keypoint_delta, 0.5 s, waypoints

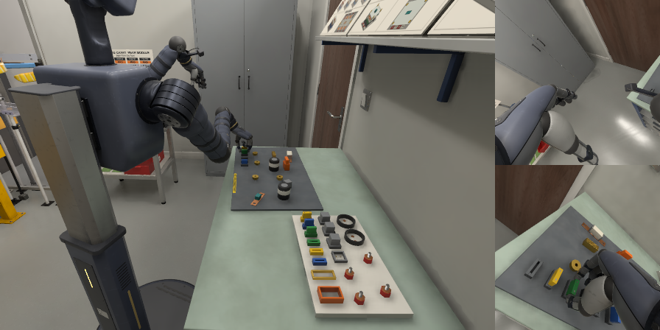R -12 530 1217, 1 100 0, 100 -1 1, 15, tips 15 24 124, 15 66 126, 7 43 74, -10 41 66, -22 39 59. L -245 232 1295, 0 100 0, -39 0 -92, 96, tips 15 12 123, 21 -106 124, 4 -106 125, -13 -107 122, -28 -104 102. Base. Camera 572, 0 45 89, 100 0 0

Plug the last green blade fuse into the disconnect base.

R500500500515500500485500500t502518495i503482494m500500496r500500495l501501498 L501500500 B500500500
